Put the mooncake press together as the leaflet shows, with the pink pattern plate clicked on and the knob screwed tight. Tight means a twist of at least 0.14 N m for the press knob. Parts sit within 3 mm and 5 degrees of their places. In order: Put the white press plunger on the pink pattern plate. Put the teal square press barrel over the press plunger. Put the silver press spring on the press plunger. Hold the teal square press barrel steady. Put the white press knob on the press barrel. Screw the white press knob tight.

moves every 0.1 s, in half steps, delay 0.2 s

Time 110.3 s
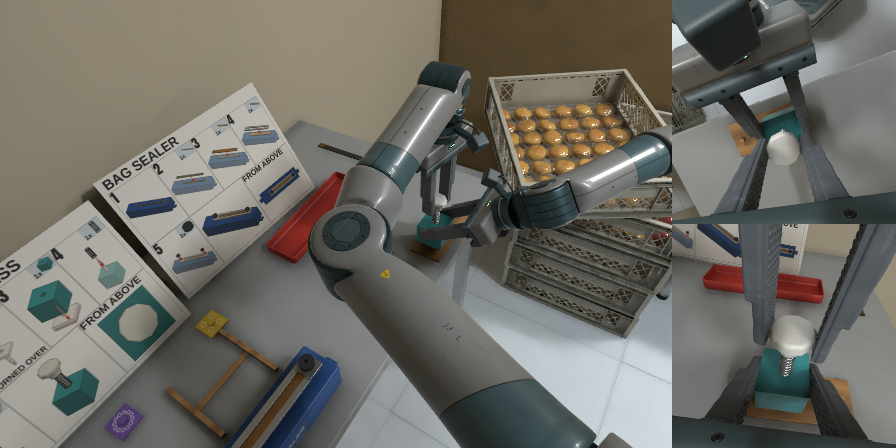C546 R529683417435560546558500582057e652639415 L532667415500600500423500436041e493610340

hold
hold
hold
hold
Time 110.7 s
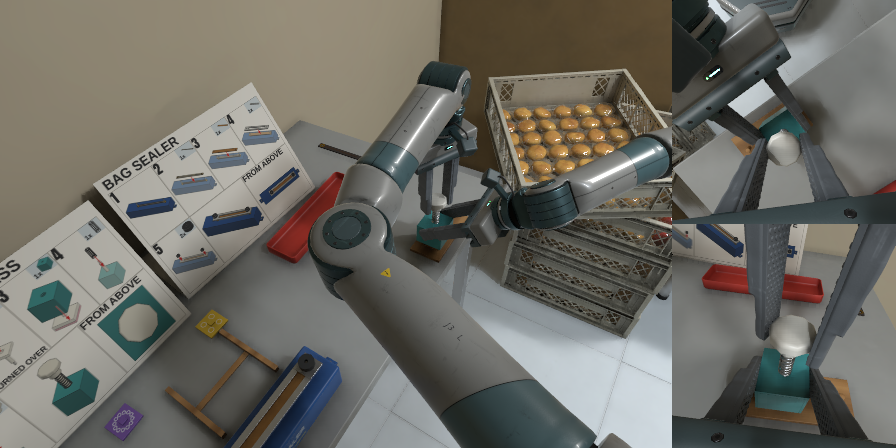C546 R529683417435560546558500581057e652640415 L532667415501600500411500454041e493609340

hold
L499498497502516501500
L499498497502530501500
L499498497500540500500
L499498497500542500500
L500498496500532500500
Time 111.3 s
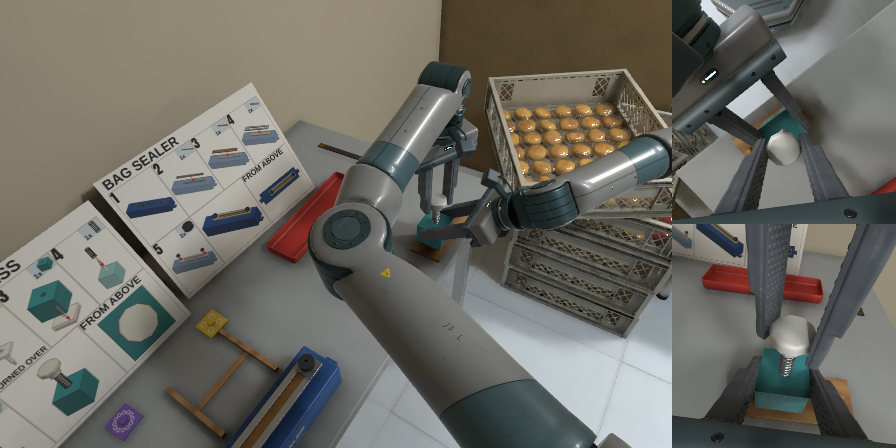C546 R529683417435560546558500581057e652640415 L532667415500600500409500459041e493609340

hold
hold
hold
hold
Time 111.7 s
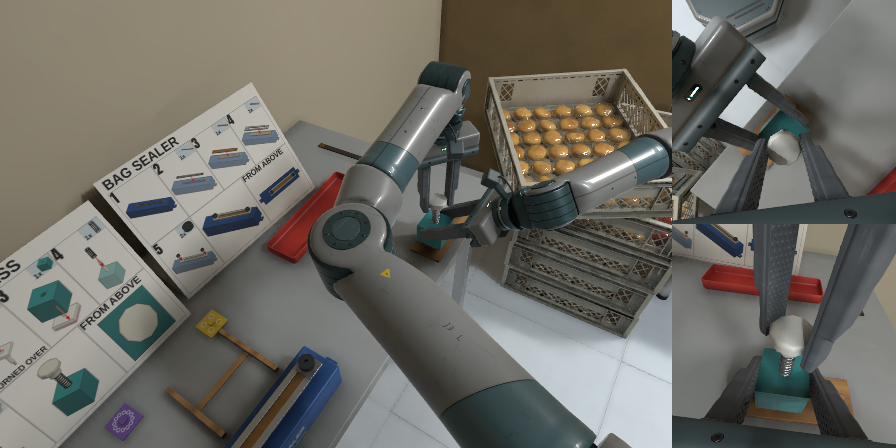C546 R529683417435560546558500581057e652640415 L532667415500600500403500477041e493609340

L499498497500510500500
L499498497500518500500
L499496497500524500500
L499496497500524500500
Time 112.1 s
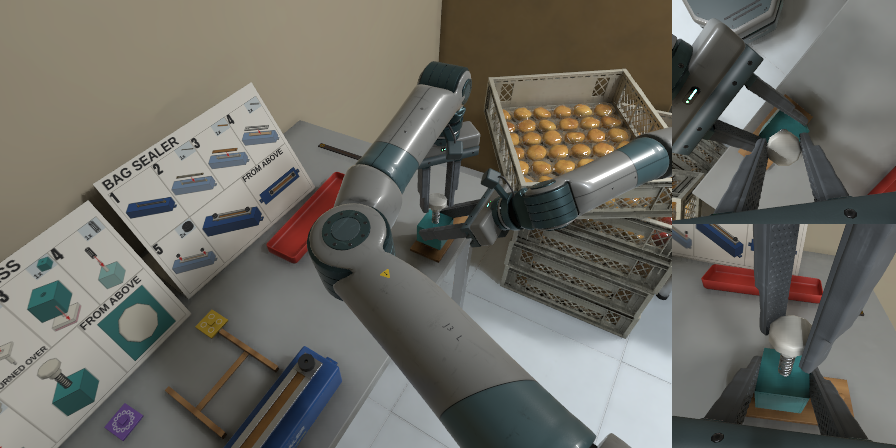C546 R529683417435560546558500581057e652640415 L532667415500600500402500479041e493609340

L499496497500520500500
hold
hold
hold
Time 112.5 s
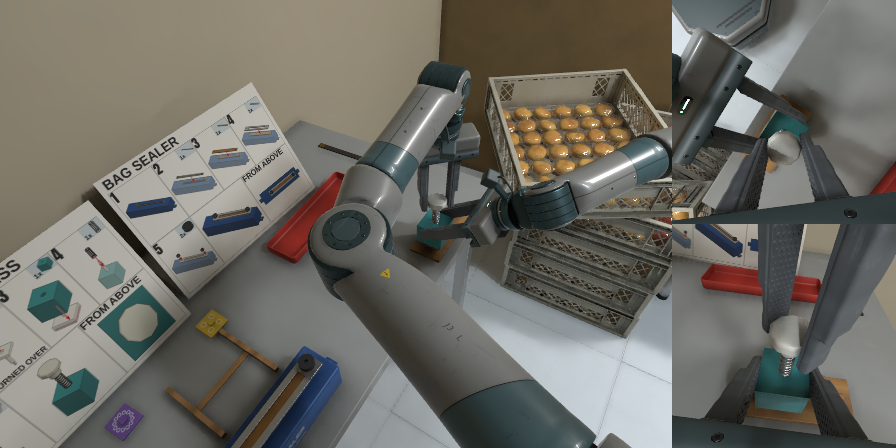C546 R529683417435560547558500581057e652640415 L532667415501600500400501490041e493610340

hold
L499496497500502500496
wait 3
L500498496501508503500
L500498496502516501500
L500498496500524500500
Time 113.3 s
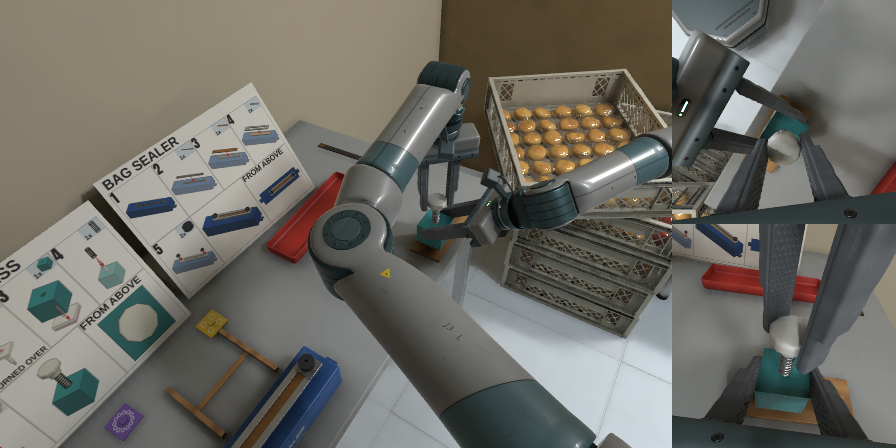C546 R529683417435561546558500581057e652640415 L532667415501600500400501492041e493610340

L500498496500526500500
L499498497500526500500
L499498497500526500500
hold
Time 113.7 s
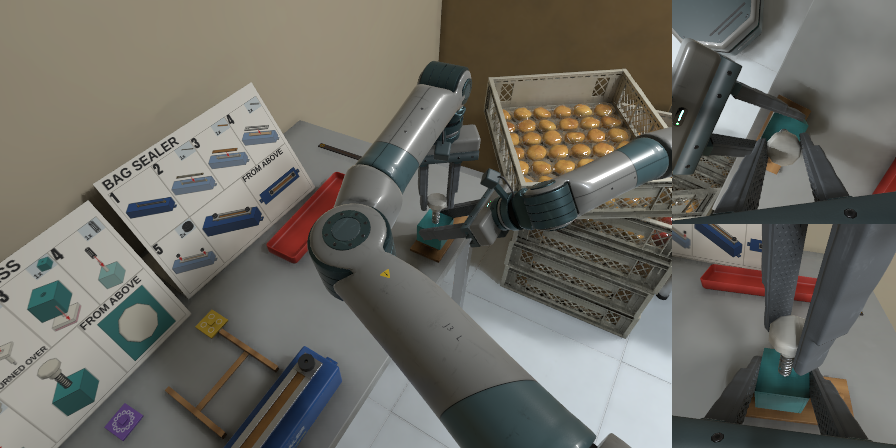C546 R529683417436560547559500581057e652640415 L532667415500600500400500502041e493610340

L499498497500512500500
hold
hold
hold
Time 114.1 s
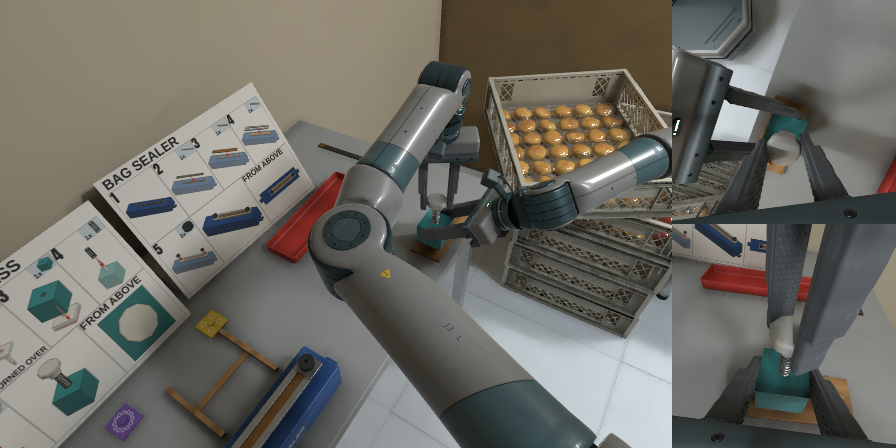C546 R529683417435561547559500581057e652640415 L532667415500600500401500510041e493610340

L500498496500504500517
hold
hold
L499498497
L499498497
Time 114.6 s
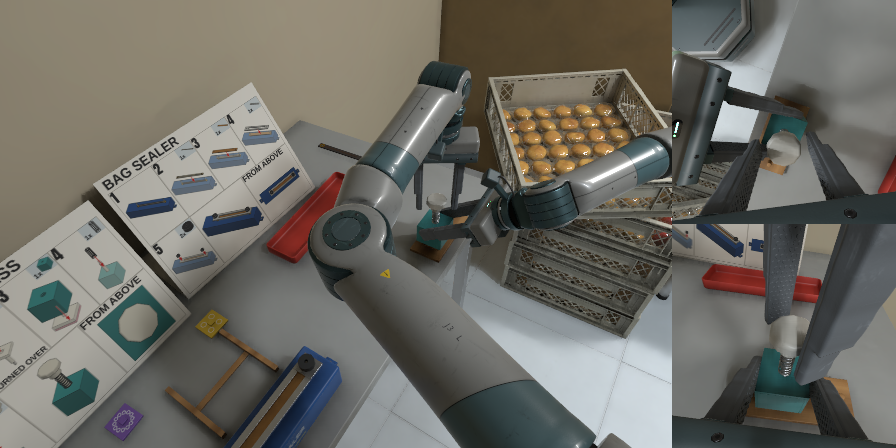C546 R529683417435560546558500582057e652640415 L532667415500600500401500512057e493610340

hold
hold
R501498498502500501523
hold
hold
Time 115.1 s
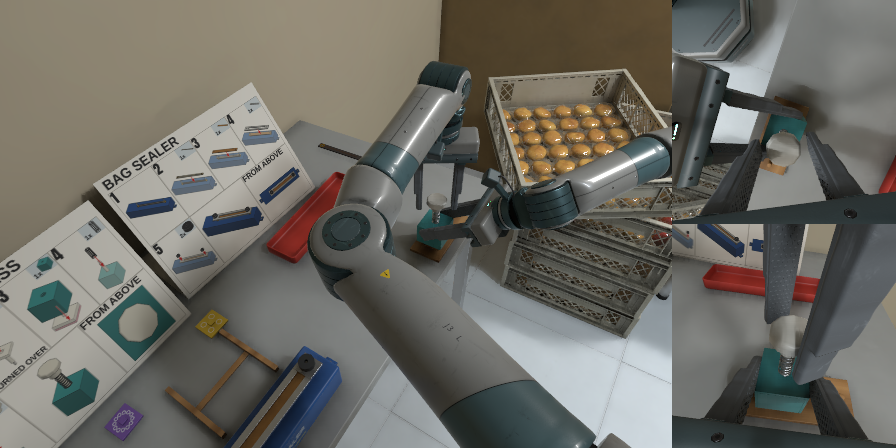C546 R529683417435560546558500582057e653640415 L532667415500600500401500512057e493610340

R499498497500500500500
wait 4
R503496495 L499490497
R508496491 L499480497e505486503
R517494484 L501462498e509474505
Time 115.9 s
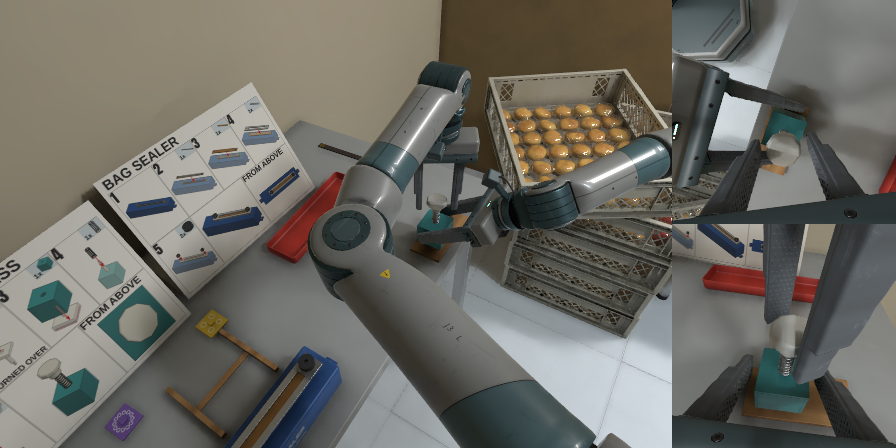C546 R529683417435560546558500582080e653640415 L532667415500600500401500512057e493610340

R524492480 L502444497
R532490475 L502424497
R538488472 L498412496500500500503
R542490470 L489408491
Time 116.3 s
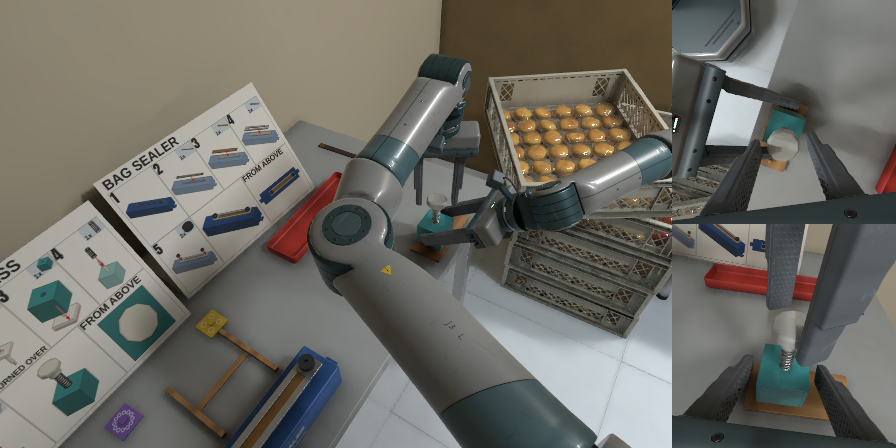C546 R531683416435560546558500582080e654641415 L532662415500600500401500512057e493606340

R543488468 L480410483500500500513
R543488468 L462424470
R542486470 L446442458500500500503e458460465
R542480474 L435462446e442468453
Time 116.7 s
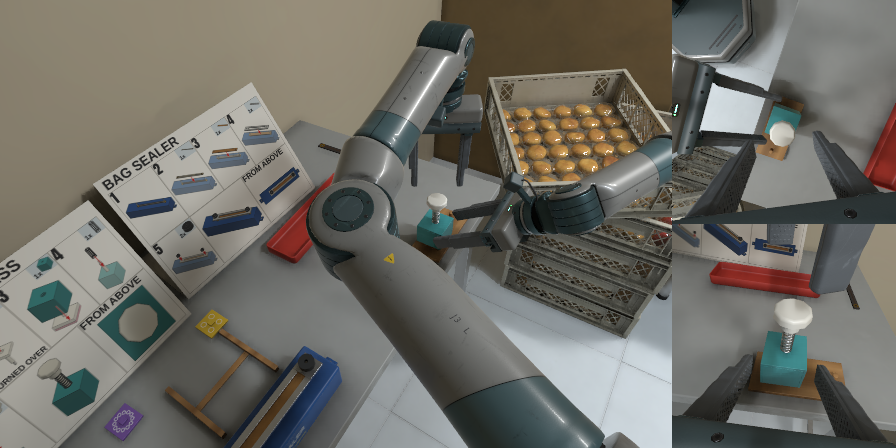C546 R538681411434560546558500582080e659641415 L530649415500600500401500512074e493599339

R543476480 L429476440
R543472487 L427486436
R541468495 L427488439
R539468501 L432490442e445490445
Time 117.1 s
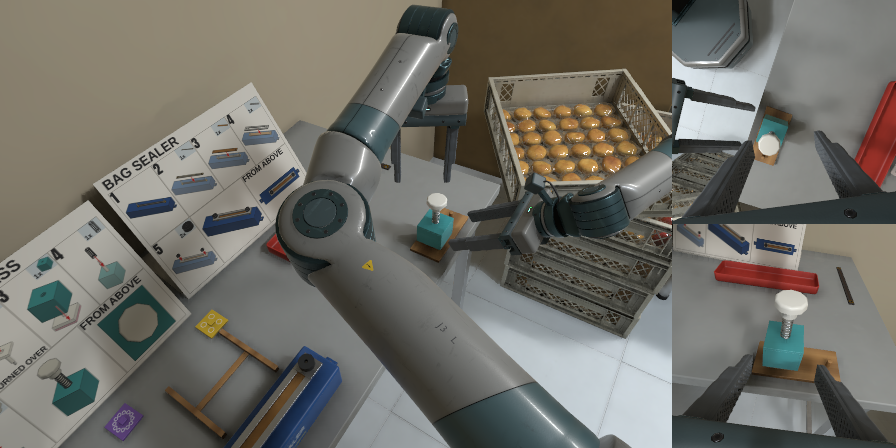C546 R545678407435560546558500582080e664639415 L521641407500600500401500513077e485593332

R534470502 L440492449e454478448
R527476502 L454492457e465476457
R517482499 L468494468
R510488499 L482496480
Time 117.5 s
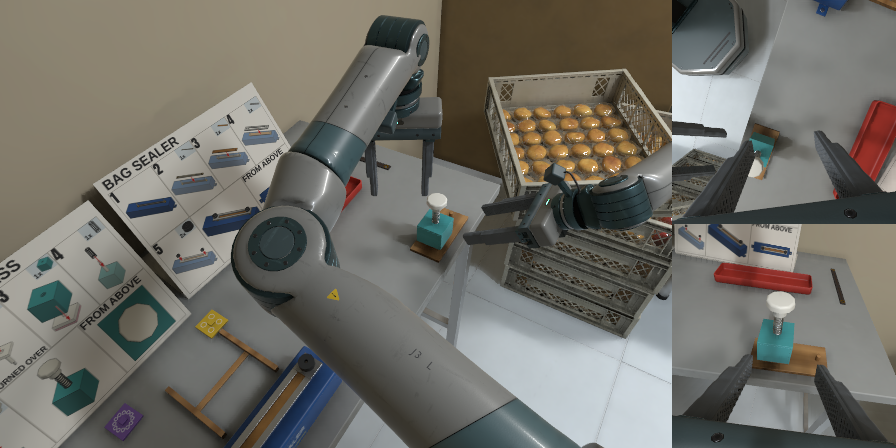C546 R551674407435560546558500582080e670636415 L510640398500600500401500513077e475592323

hold
hold
R501498498
hold
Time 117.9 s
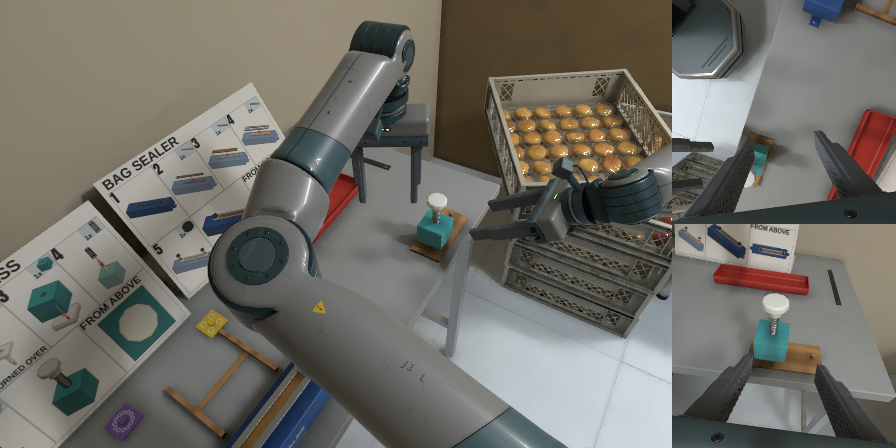C546 R553672408435560546558500582080e672634415 L506639394500600500401500512077e472590318

hold
L499498497
hold
hold
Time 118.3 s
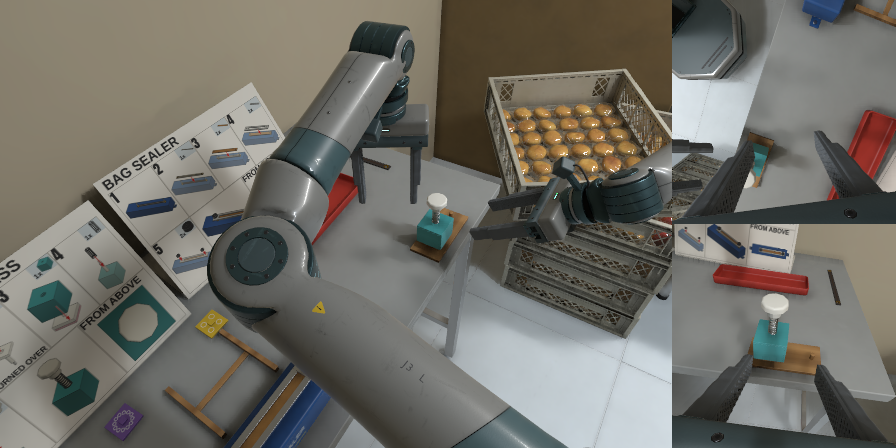C546 R553672408435560546558500582080e672634415 L506639394500600500401500512077e472590318

hold
hold
hold
